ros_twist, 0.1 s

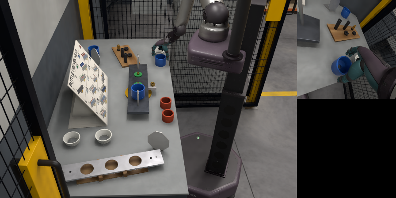R 395 -214 59, 0 0 -100, 98 -21 0, 88, tips 15 -5 124, 24 98 125, 6 98 125, -10 40 66, -21 39 59. Base. Camera -118 1324 1033, 28 -72 -63, -93 -36 0

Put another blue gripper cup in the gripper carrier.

twist: {linear: {x: 0.006, y: -0.004, z: -0.035}, angular: {x: 0.00, y: 0.00, z: 0.00}}
gripper: {position: 0.088}
thumb: {thumb_x: 0.000, thumb_y: 0.000, thumb_z: 0.000}
index: {index_x: 0.000, index_y: 0.000, index_z: 0.000}
middle: {middle_x: 0.000, middle_y: 0.000, middle_z: 0.000}
ring: {ring_x: 0.000, ring_y: 0.000, ring_z: 0.000}
little: {little_x: 0.000, little_y: 0.000, little_z: 0.000}
cmd_vel: {linear: {x: 0.000, y: 0.000}, angular: {z: 0.00}}
